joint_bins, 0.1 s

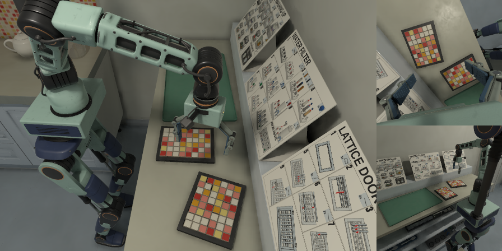R joints 56 39 51 85 -31 71 -75, 528 -205 229, 0 0 -100, -96 27 0, 138. Torso joints 403. Base. Camera 515 -697 835, -4 69 -73, 100 7 1

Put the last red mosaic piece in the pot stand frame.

done
